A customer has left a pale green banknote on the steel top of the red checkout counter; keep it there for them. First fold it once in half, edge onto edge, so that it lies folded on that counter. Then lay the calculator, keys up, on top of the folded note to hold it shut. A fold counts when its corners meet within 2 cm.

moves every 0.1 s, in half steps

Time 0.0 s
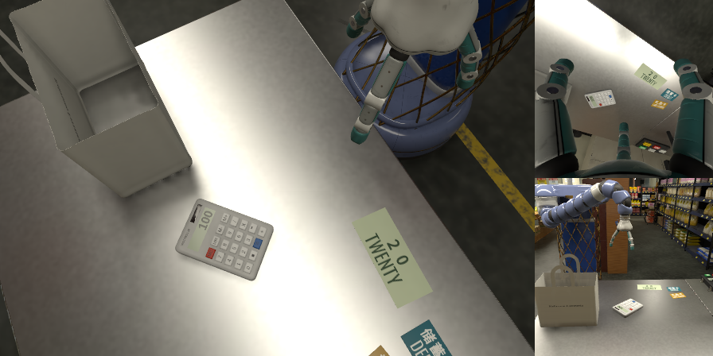C570 R526598311500600500546500411142t500418647i571541647m429541647e529536376

R501498502t500497499i502501499m498501499
Rt500484491i514508491m492505495
Rt500476484i517510489
Rt500477484i517510489
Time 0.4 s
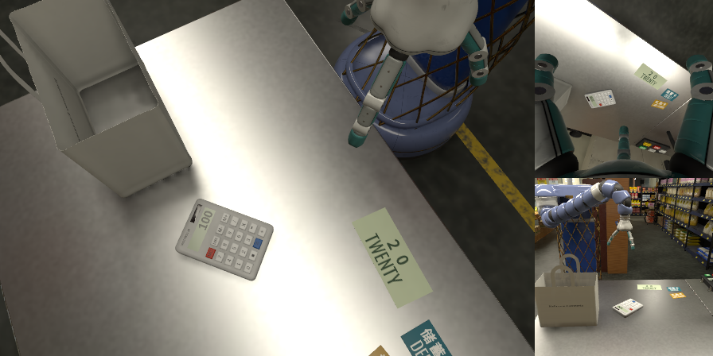C570 R526598311500600500546500411142t500404639i581547641m424544643e529536376

Rt500485488i516509487
Ri511506490
Rt500497497
hold
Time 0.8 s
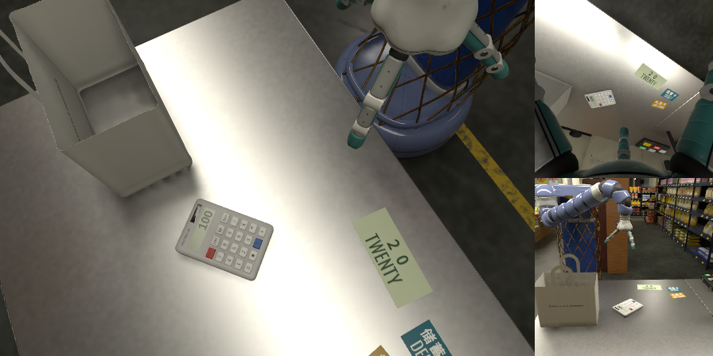C570 R526598311500600500546500411142t500389627i597556627m421546642e529536376

Ri501501498
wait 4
R502498503
R504498505
hold
R502498503
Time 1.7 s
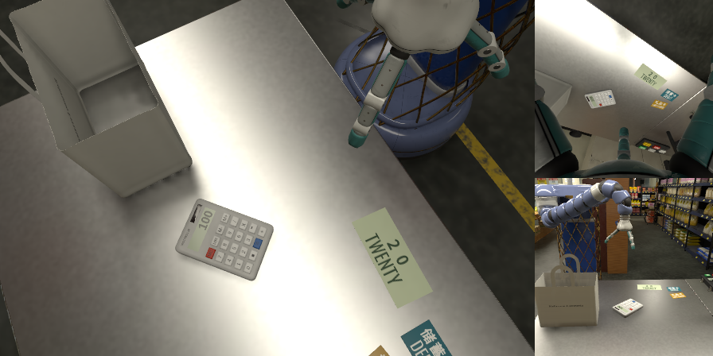C570 R526598312500600500546500411142t500388626i596555628m421546642e529536376

hold
hold
R506522495500496500500
R511548489498490501500
R520586477498482501500
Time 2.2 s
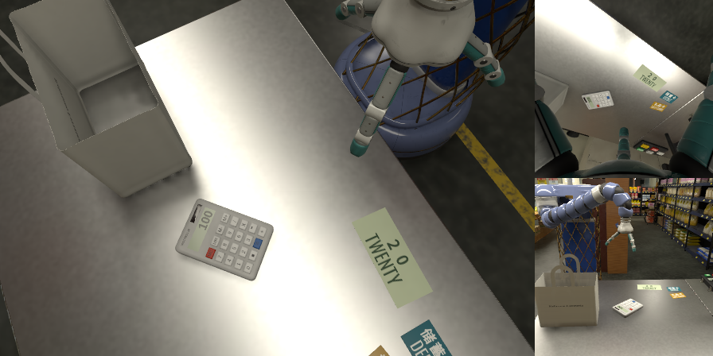C570 R527602311500600500548500412142t500388626i596555628m421546642e529538376

R525610470497478500500
R529628465497476500500
R529634465496474501500
R531636465496472501500
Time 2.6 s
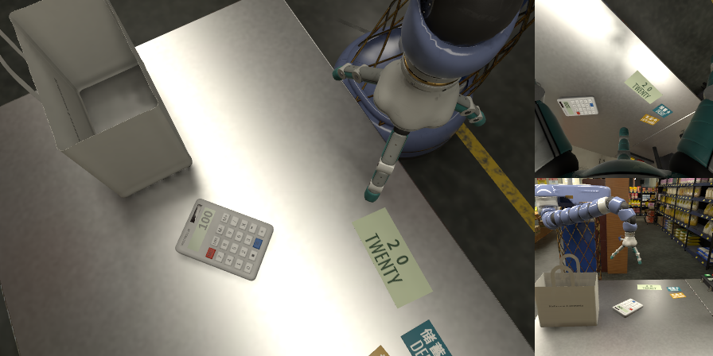C570 R531623305500600500560500420142t500388626i596555628m421546642e533551371

R531636465494472502500
R531636465494474502500
R531632465494474502500
R526612472497478502500
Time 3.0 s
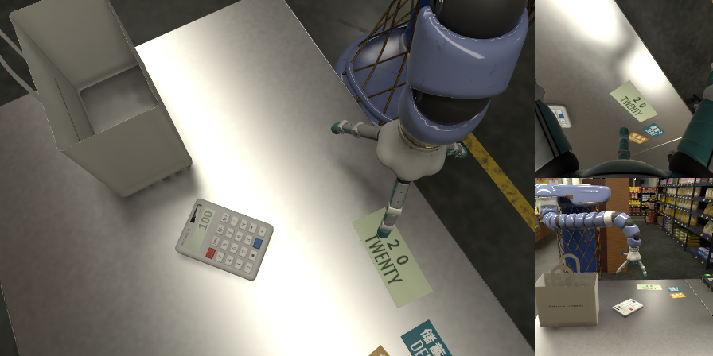C570 R537649298500600498574499432142t500388626i596555628m421546642e539567366

R520584477495482504500
R513552487
hold
hold
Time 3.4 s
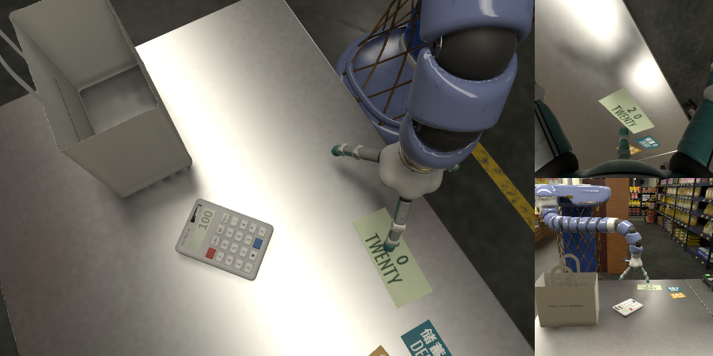C570 R539658296499600497577499437142t500388626i596555628m421546642e544576363

hold
hold
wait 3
R502496499
hold
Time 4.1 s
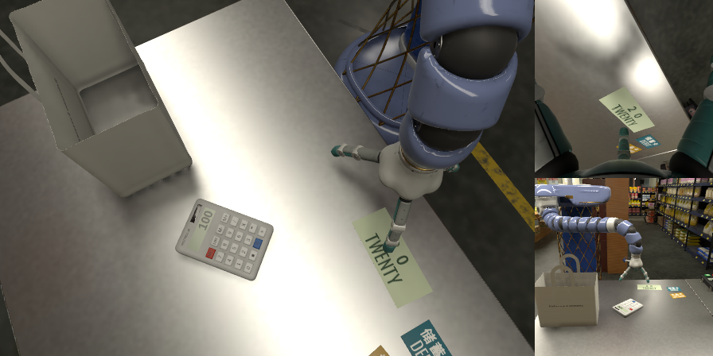C570 R539658295499600496577499437142t500388626i596555628m421546642e543576363

hold
R500498503
hold
hold
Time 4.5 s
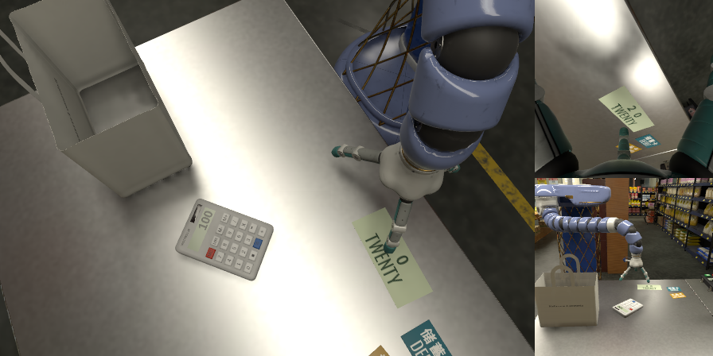C570 R539658295499600496577499437142t500388626i596555628m421546642e544576363

R504518502
R507536499
R507552499
R504552499
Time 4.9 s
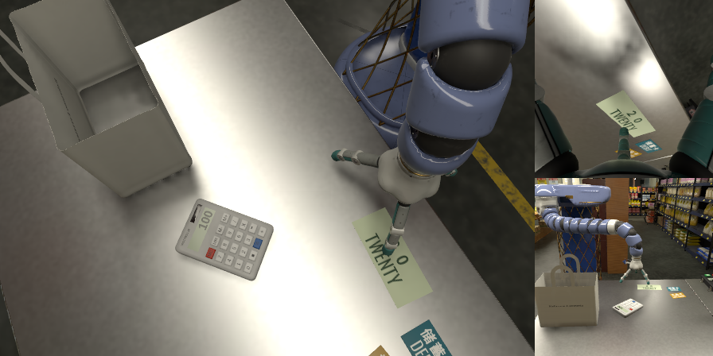C570 R539663295499600497577499437142t500388626i596555628m421546642e545580362

R506538501
hold
R502504503
hold
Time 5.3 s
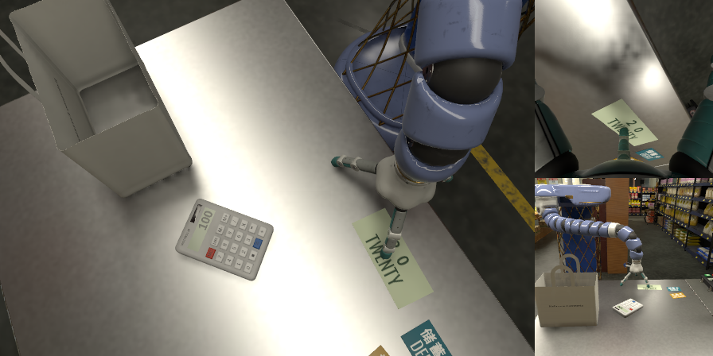C570 R540668295499600496577498437142t500388626i596555628m421546641e546583362

Rm500500501
hold
hold
hold
R501502502
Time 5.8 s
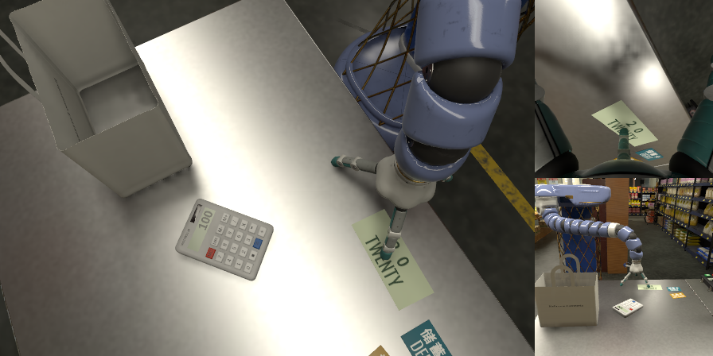C570 R540668295499600496577498437142t500388626i596555628m419547641e546583362

hold
hold
R501500504502500499500
hold
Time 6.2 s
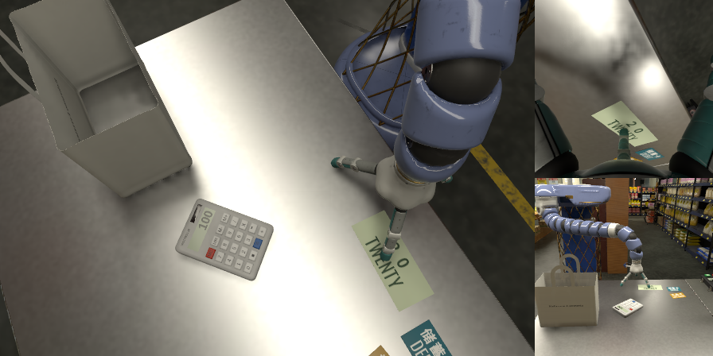C570 R540668294499600496577498437142t500388626i596555628m419547641e546584362

hold
R502500506
hold
hold
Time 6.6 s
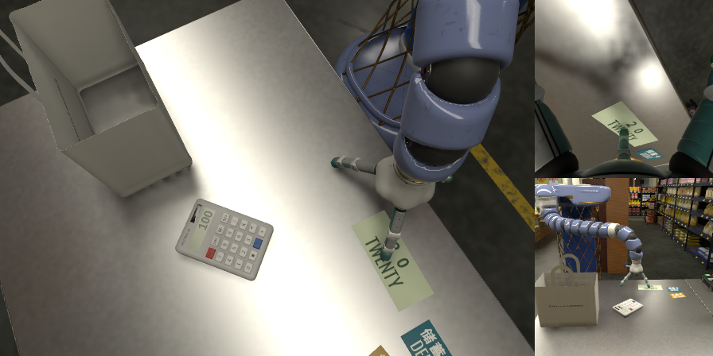C570 R540668294499600496577498437142t500388626i596555628m419547641e546584362

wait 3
R501502504
hold
hold
R502500506
hold
hold
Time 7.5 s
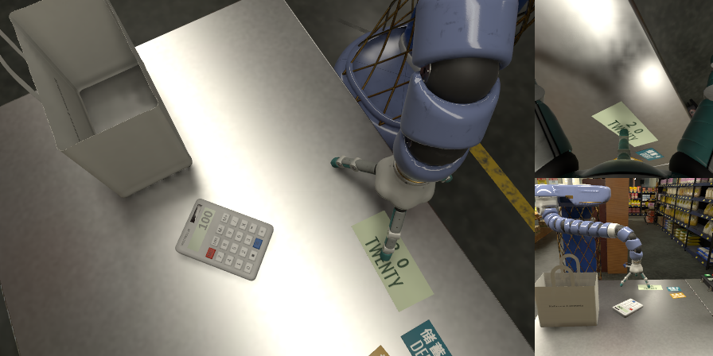C570 R540668295499600496577498437142t500388626i596555628m418548641e545584363

hold
R501500507
R495500516
R488498527504502499500
R478498543507502499500
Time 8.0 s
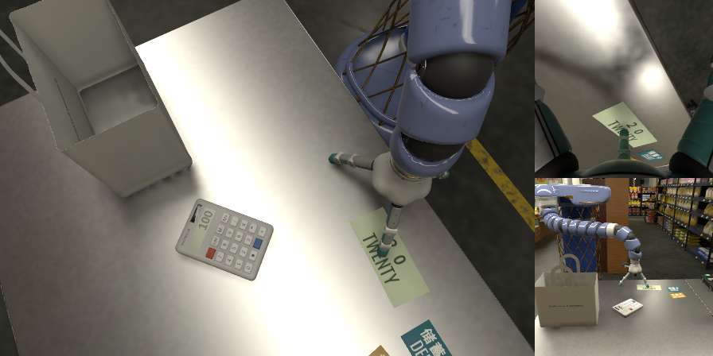C570 R538668297499600496577498436142t500388626i596555628m418548641e543584364

R472496552509504498500
R468498560509504498500
R467498561509504495500
R468498563509504495500
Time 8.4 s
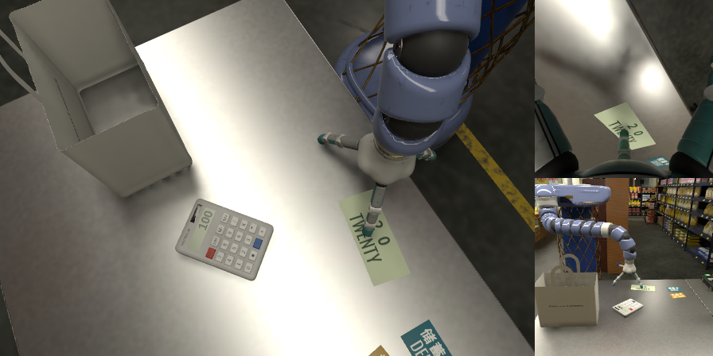C570 R533667307500600500576500435142t500388626i596555628m417549640e535582370

R467498561509504498500m506495504
R467498561509504498500m507494505
R468498560509504498500m508492505
R466498560510504497500m509491506
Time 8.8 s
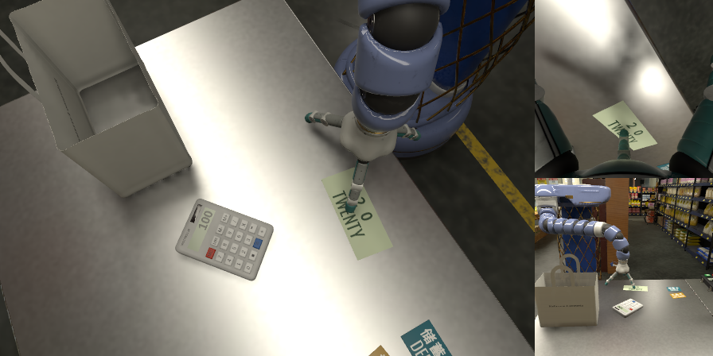C570 R527667317500600502574501433142t500388626i596555628m418547640e527580378

R467498561510506497500m510490507
R467498561510506497500m513490507
R464498561510506497500m515490508
R466498560510504497500m515492507
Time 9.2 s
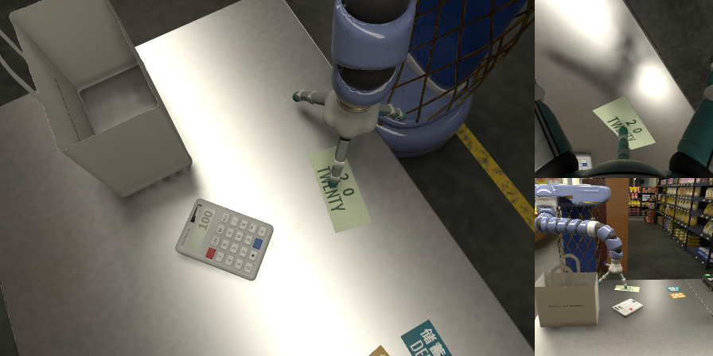C570 R521666327501600505572503431142t500388626i596555628m422544643e521578386

R469498557513504497500m514494506
R474500551m511496505
R481500538m506498503
R490502523509502498500m500499501
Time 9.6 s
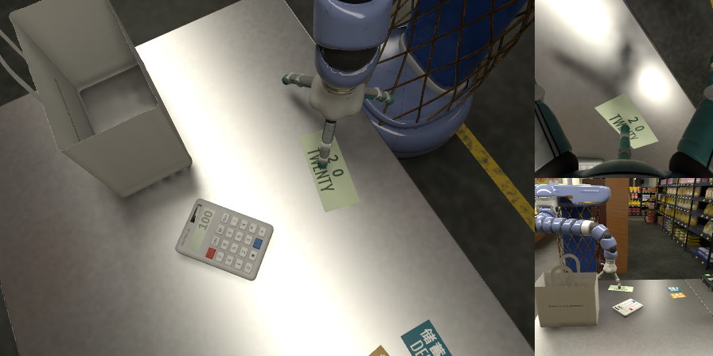C570 R516665335502600508571504430142t500388626i596555628m426546644e516577393

Rm495499499
Rm491498497
Rm490497496
Rm495498498
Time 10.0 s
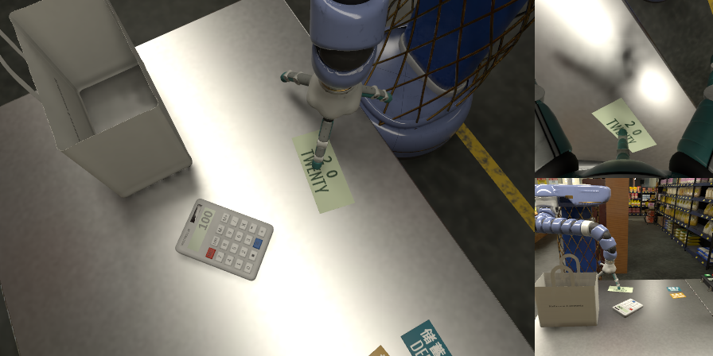C570 R516665335502600510571505430142t500388626i596555628m415545640e515577393

R504502502m502500501
Rm505501502
R502492499500500500500t500528518i466480519m524491507
R502476499502500499500t500542520i465480518
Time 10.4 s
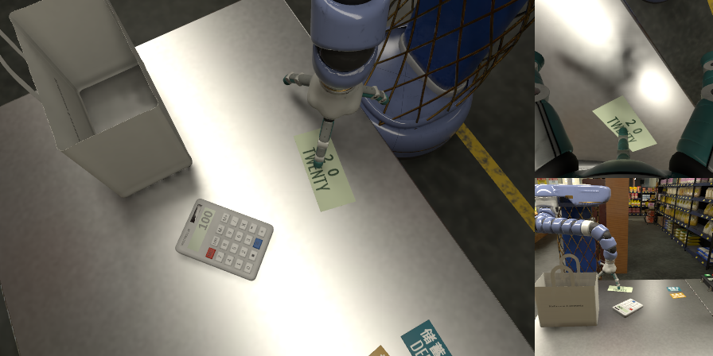C570 R516664335502600510571505430142t500403637i581547639m426542644e515577392

R498460491503506500500i470482514m519491505
R494448479501520502500t500518505i483490504m513493501
R491446466498536504500t500506501i487493501m511494500
R488456459496550505500t500503500i489494500m510494500
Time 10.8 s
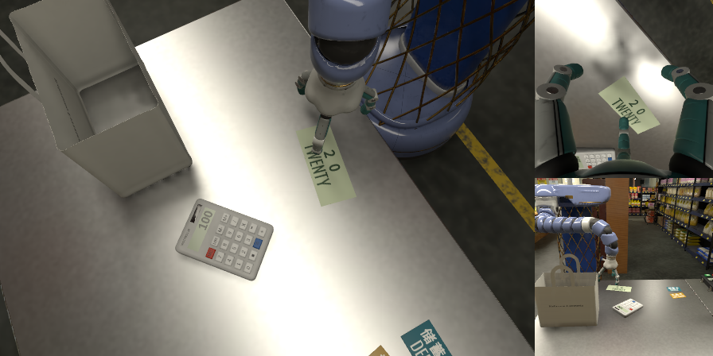C570 R515656331503600509561506421114t500431647i555532647m445532647e515574390

R486468453496558505500i490494500m510494500
R482476451498564507500t500503500i490494500m511494500
R483476450496566508500t500506500i490494500m510494500
R483476450495566506500t500510500i490494500m510494500
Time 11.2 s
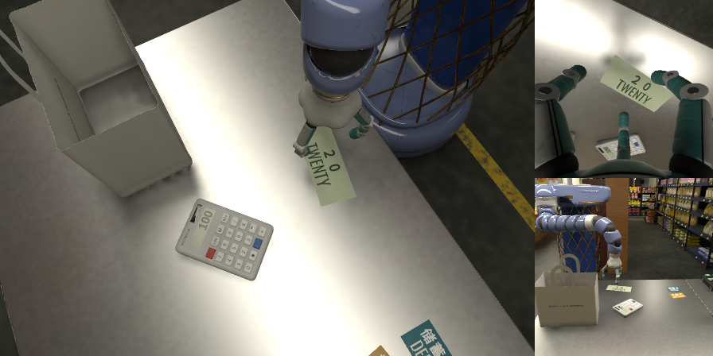C570 R512652322502600507526506404092t500436647i543525647m457525647e515570383

R483474450494566505500t500512500i490494500m510494500
R483474450494564505500t500512500i490494500m510494500
R486476453494560505500t500511500i496498500m504498500
R489480460496550505500t500509500i496498500m504498500
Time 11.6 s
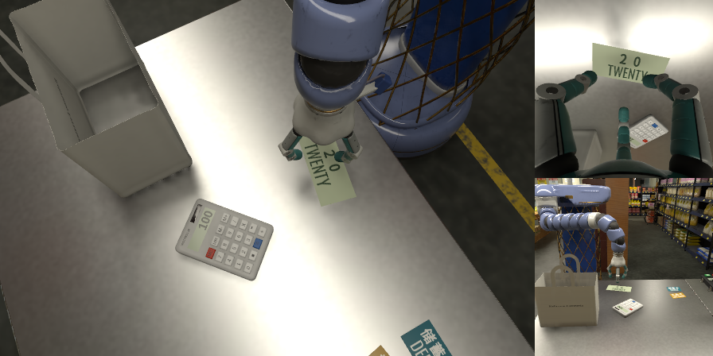C570 R509648314502600503488503401069t500451647i534519647m466519647e517567377

R493486472496536505500t500512500
R496492485t500512500
Rt500506499i490494498m510494498
Rt500503500i499499500m501499500
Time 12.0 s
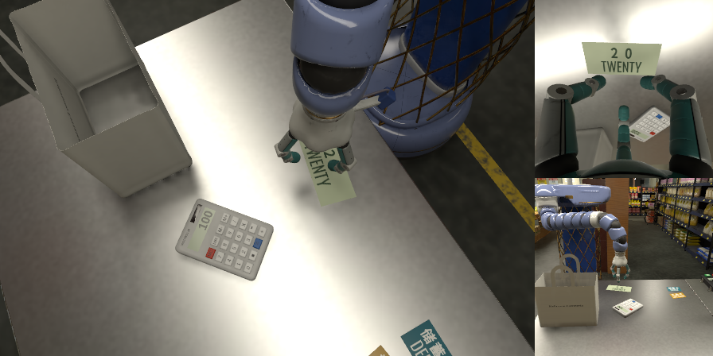C570 R508646311500600502476502403052t500462646i528516646m472516646e519565374

Rt500502500
hold
Rt500501500
Ri501501500
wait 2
Rt500498500i502501500m485509501
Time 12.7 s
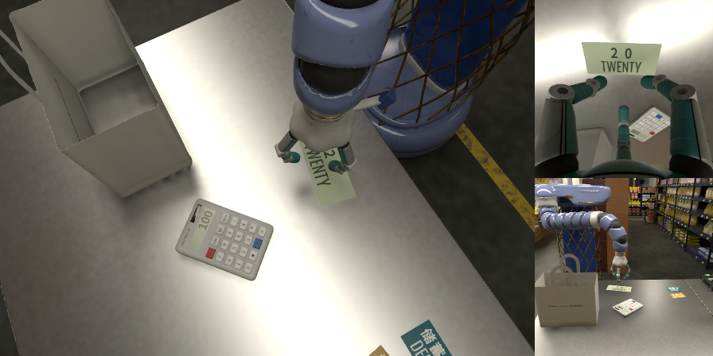C570 R508646311500600502477502403055t500464647i531518647m469518647e519565374

Rm482510501
Rm482510500
Rm482510498
Rm482511497
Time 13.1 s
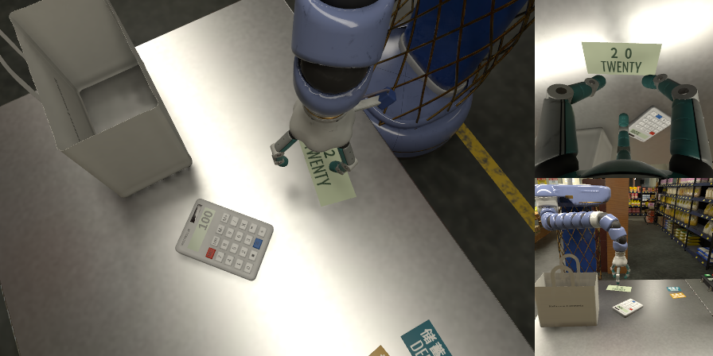C570 R508646311500600502477502403073t500462647i533519647m449529647e519565374

Rm484510497
Rm488507497
Rm491505498
Rm493504498
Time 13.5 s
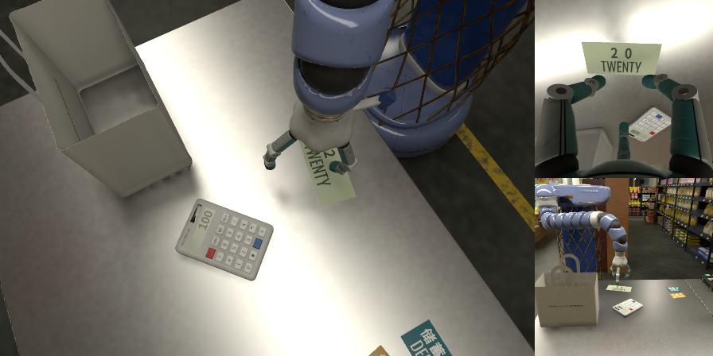C570 R508646311500600502477502403087t500462647i533519647m432539644e519565374

Rm494504499
Rm494503499
Rm495503499
Rm494503498
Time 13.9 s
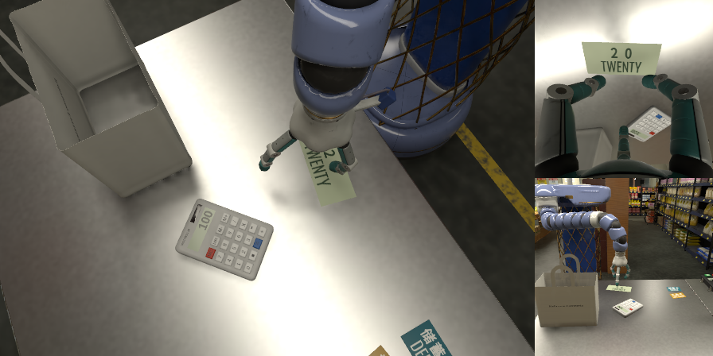C570 R508646311500600502477502403093t500462646i533519647m424544643e519565374

R501502502m494504497
R501512504500502500500m494504497
R501526507
R500546510500504500500
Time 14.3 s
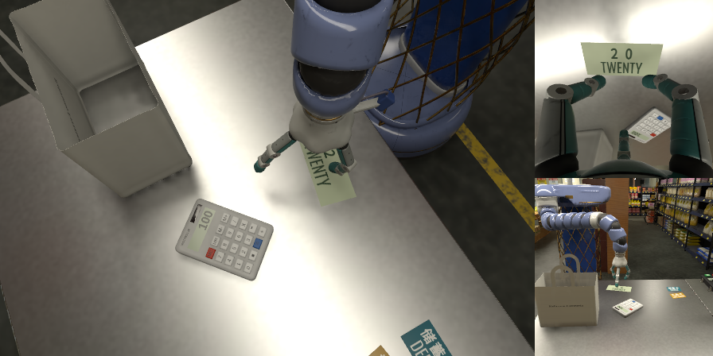C570 R508649311500600502476502403099t500462646i533519647m417548639e518566374

R500562510500506500500
R499572511
R499570508
R498560504
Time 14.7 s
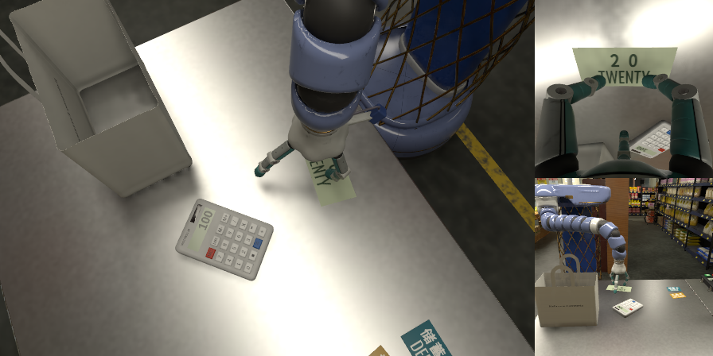C570 R507660313500600502473502404099t500462646i533519647m416549639e518573374

R501546502
R502528503
hold
R501510504
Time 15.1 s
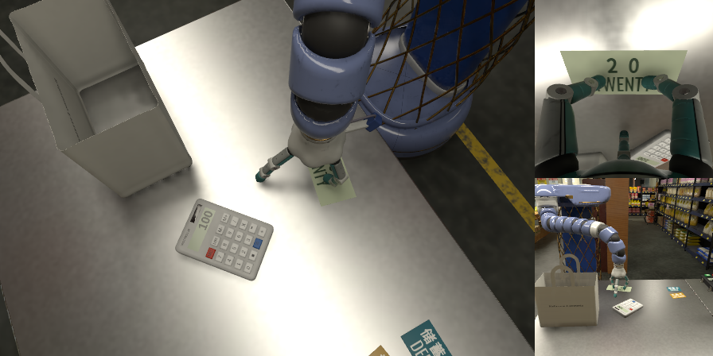C570 R507665312501600501473501404098t500462646i532519645m416549639e518576374

Ri502501503
Ri502500503
Rt500501500i501500503
R501508504i502500503
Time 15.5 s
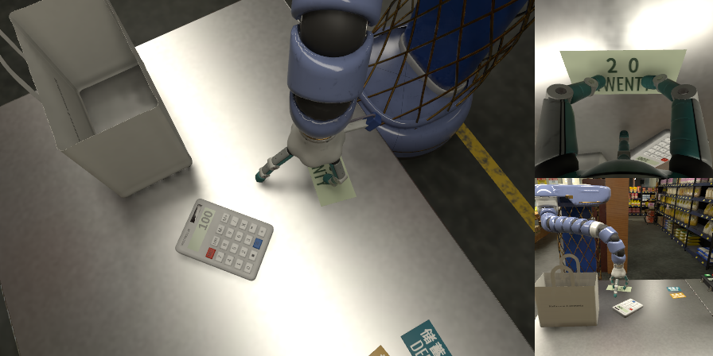C570 R507665312501600501473501404098t500462646i532518646m416549639e517576375

Rt500500501i503501503
R501506504t500499500i503502503
Ri503503502
Ri504503501
Ri503504500
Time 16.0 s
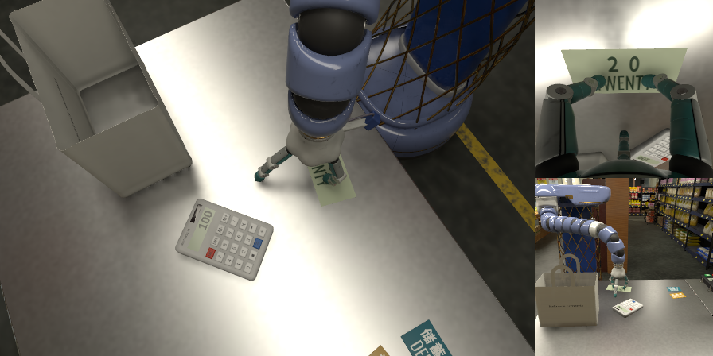C570 R507665313501600501473501404099t500462646i533518647m416549639e517576375

R503498500500500500500i503504499
R503498500i502504499
Ri501502500
Ri499498500
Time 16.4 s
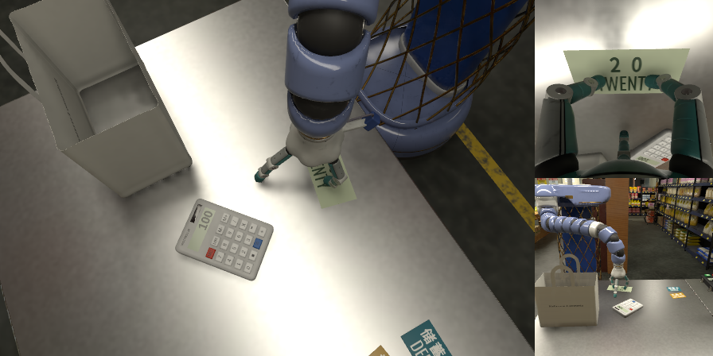C570 R507665312502600500473501404101t500462646i535522646m416549639e517576375

Ri498497500
R501498502
R501500502
R501504502
R501508502
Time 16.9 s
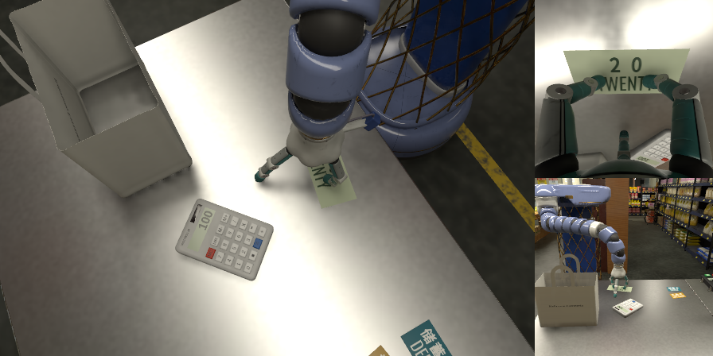C570 R507665312501600501473501404099t500462646i533519646m416549639e517576375

R501510502
R501510502
hold
Rt500502500i499499502
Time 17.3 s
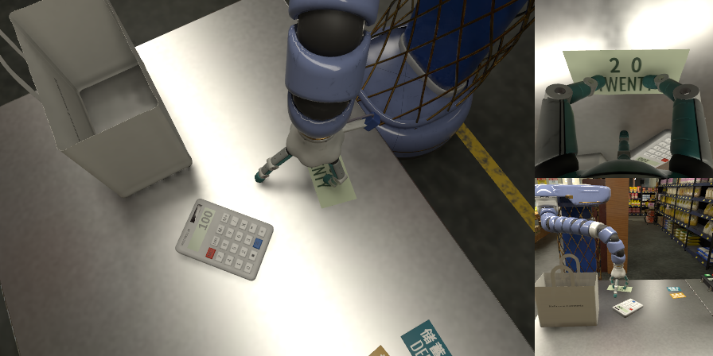C570 R507666312502600500473501404100t500462646i533519646m416549639e517577375

Rt500504500
Rt500506500i498499503
Rt500501500
Rt500498501i499499503
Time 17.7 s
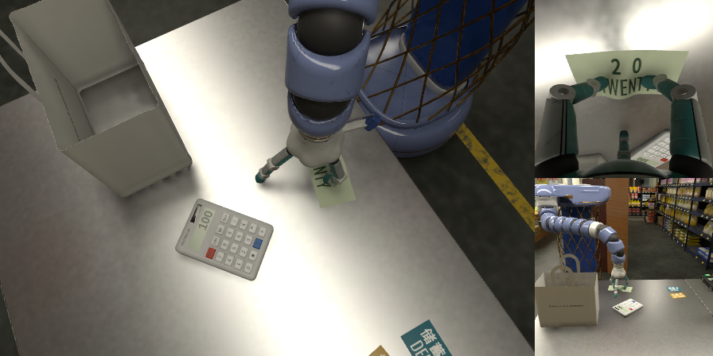C570 R507665312502600500473500404096t500466646i532518647m416549639e517577375

Ri500500502
Rt500498500i501501502
Ri502502501
Rt500513500i502502500
Rt500515501i489495501
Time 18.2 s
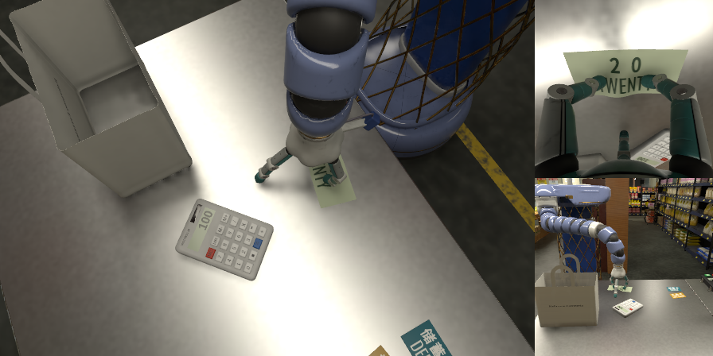C570 R507665312502600499473500404097t500465647i533518647m416549639e516577375

Rt500513501i490495501
Rt500513500
Rt500514499i494497501
Rt500516497i495498500
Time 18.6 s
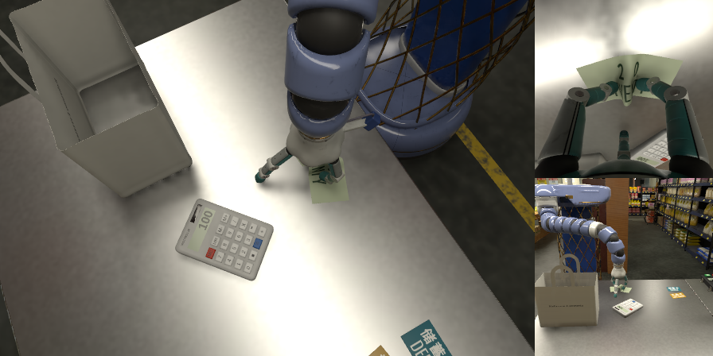C570 R507665312502600500473500404077t500485647i524514647m416549639e517577375

Rt500505499i495497501
Rt500494501i495498501
Rt500489501
hold
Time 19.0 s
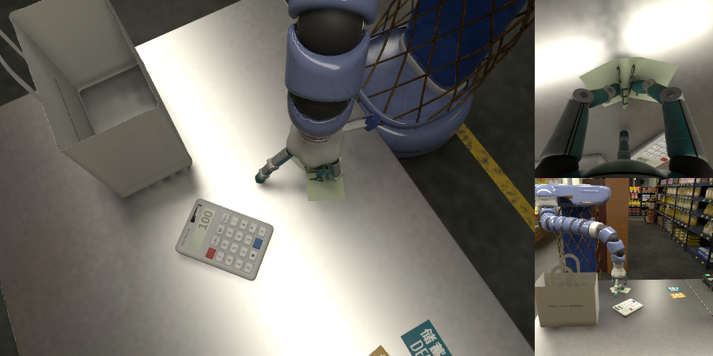C570 R507665312502600500473500404072t500486646i518511646m416549639e517577375

Ri497499501
Ri496498501
Rt500498501i495498500
Rt500496502
